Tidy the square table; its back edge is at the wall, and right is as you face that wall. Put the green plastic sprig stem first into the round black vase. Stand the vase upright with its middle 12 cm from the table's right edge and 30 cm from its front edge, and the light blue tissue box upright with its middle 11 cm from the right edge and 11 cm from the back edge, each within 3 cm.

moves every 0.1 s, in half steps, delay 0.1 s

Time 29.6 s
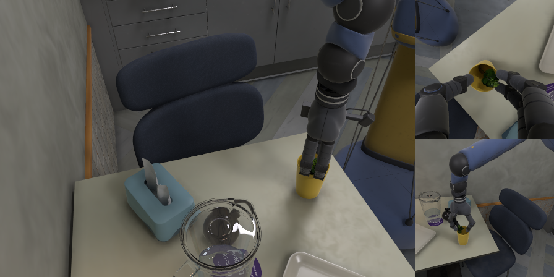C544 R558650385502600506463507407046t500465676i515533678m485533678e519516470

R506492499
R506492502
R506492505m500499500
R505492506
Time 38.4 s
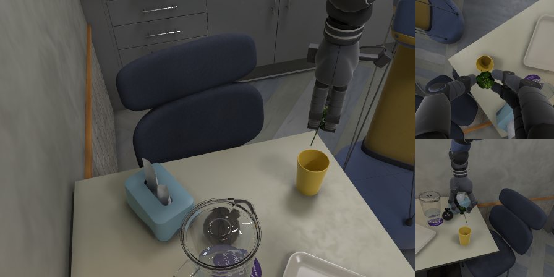C544 R557618386503600507470507405029t500472676i515523678m485524678e523498480

R480494490499470502500
R480496490497468500500
R480496490497468500500e497504500
R480498490497468500500
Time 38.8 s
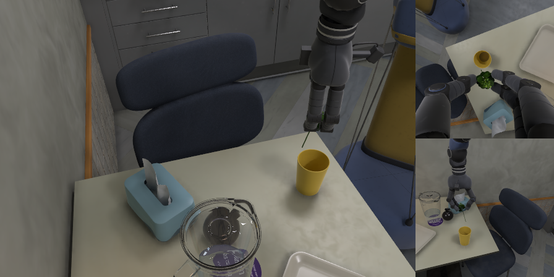C544 R552617384501600506491506401029t500472676i515523678m485524678e525496479

R480498490497468500500
R480498490497468500500
R480498490497468500500
R479498492496468502500
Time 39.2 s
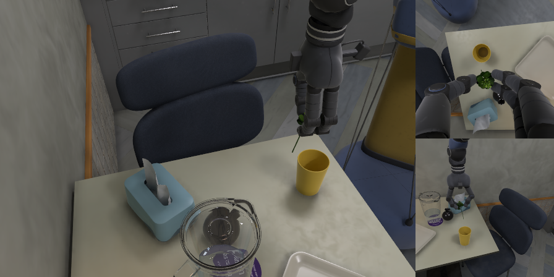C544 R547617382500600505515504401029t500472676i515523678m485524678e525495480

R478498489496468502500
R478498489497468500500
R478498489499468502500e498506496
R480496490499468502500e498504499
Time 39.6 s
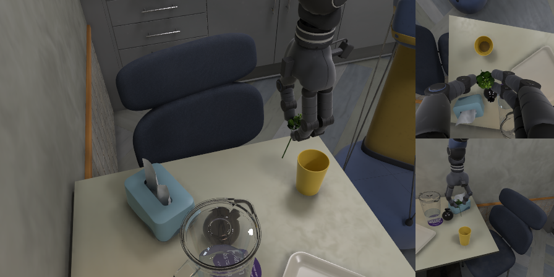C544 R542618379499600502538503408029t500472676i515523678m485524678e526494480

R479498492496468502500
R477498491496468502500
R478498489497468500500
R481498489497468500500
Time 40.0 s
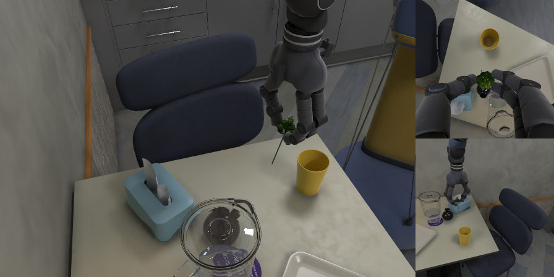C544 R536618377498600500559502420029t500472676i515523678m485524678e526494480

R480498490497468500500
R479496492497468500500
R478496489497468500500
R478498489496468502500
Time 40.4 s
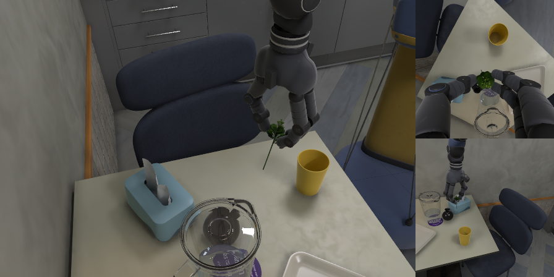C544 R531618375498600498577500436029t500472676i515523678m485524678e526493480

R480498490496468502500e496510495
R481498491497468500500e487522498
R479498492497468500500e481530499
R477498491497468500500e487524498
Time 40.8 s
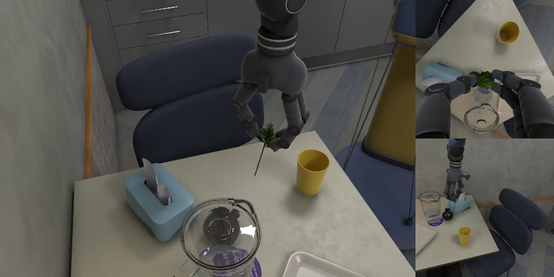C544 R526618372499600496590499457029t500472676i515523678m485524678e526493480

R479498492499468502500e495512494
R481498491498468503500
R481496489496468502500
R481498489497468500500
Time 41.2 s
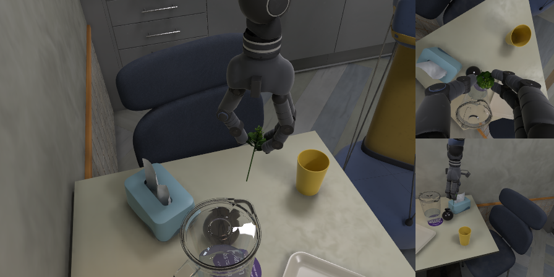C544 R521618370499600494598499479029t500472676i515523678m485524678e524495480

R478496489497468500500
R477498491497470500500
R480498493497472500500
R483496493497476500500
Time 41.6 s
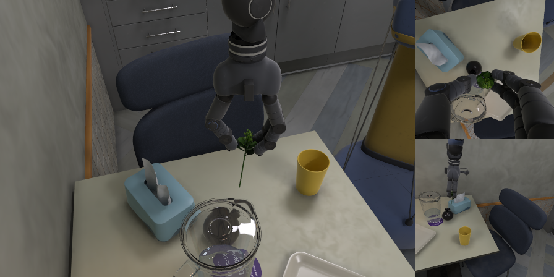C544 R516619368501600492600499503029t500472676i515523678m485524678e525495479

R489496495497482500500
R495496496499488502500
hold
hold
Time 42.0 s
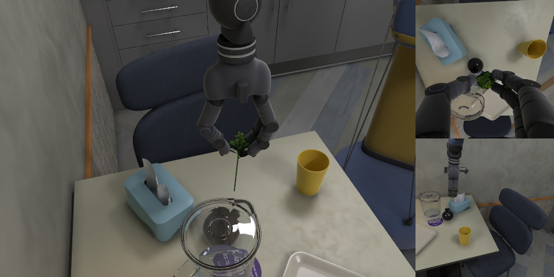C544 R513619366502600491598499517029t500472676i515523678m485524678e526494479

hold
R502496501
Re498514496
Re500518497
Re501520498
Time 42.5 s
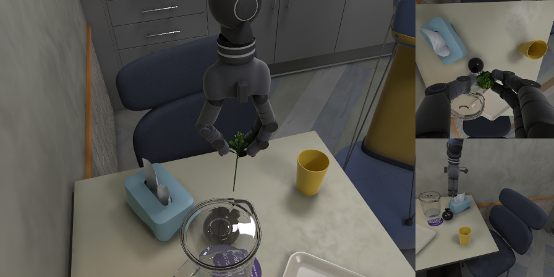C544 R513619366502600491598500518029t500472676i515523678m485524678e526495479

Re501522498
R504494501e503526500
Re503530500
Re504532498
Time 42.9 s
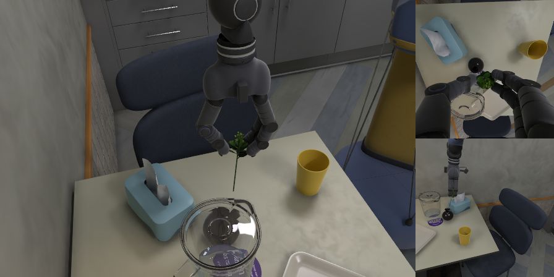C544 R513619366502600491598500518029t500472676i515523678m485524678e526498480

Re504534498
Re504536498
Re504536498
Re504536498
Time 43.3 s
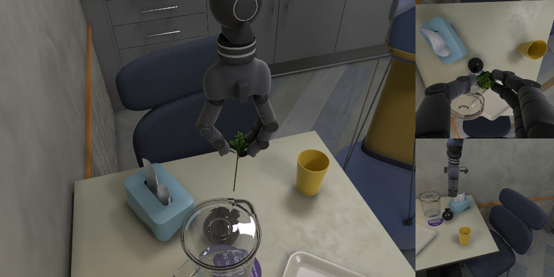C544 R513619366502600491598500518029t500472676i515523678m485524678e527504481

Re504538498
Re504540495
Re504538495
Re504532495
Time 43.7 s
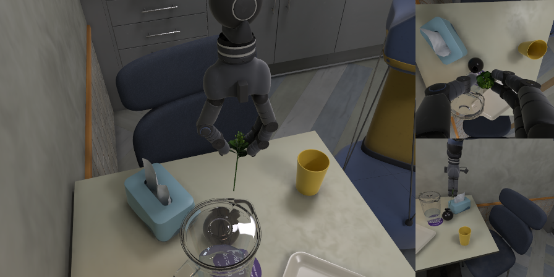C544 R513619366502600491598500518029t500472676i515523678m485524678e528511483

R502498501e502528494
Re500524493
hold
Re500514493
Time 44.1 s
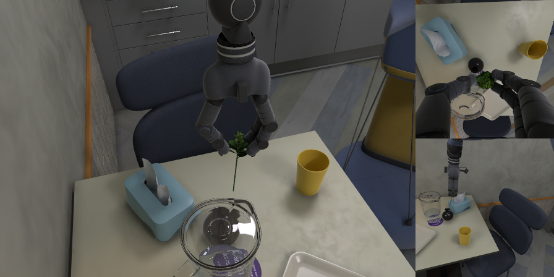C544 R513619366502600491598500518029t500472676i515523678m485524678e529516483

hold
hold
hold
hold
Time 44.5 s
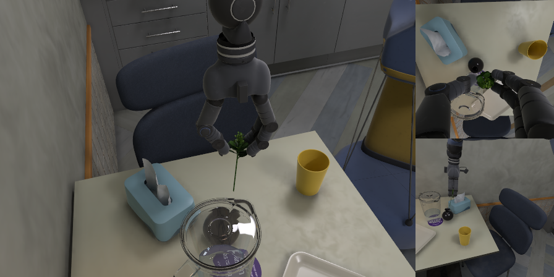C544 R513618366502600491598500518029t500472676i515523678m485524678e529517483

R501500498
R500502497
R496506495501498498500e493518485
R495506494e490524483
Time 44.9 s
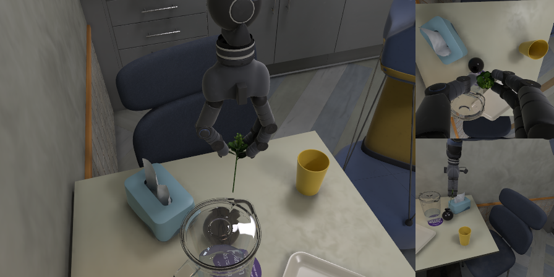C544 R512619366502600492598499518029t500472676i515523678m485524678e529517482

R491510491e490526480
R493512490e491526479
R491512489e490530476
R491512491503500500500e490534476
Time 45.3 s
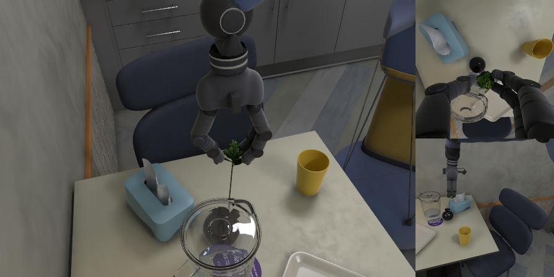C544 R510622364503600492598499519029t500472676i515523678m485524678e527521480

R490512490e490534476
R490512490e491532479
R491510491e491530479
R495506494t500506498i500499500e493526482
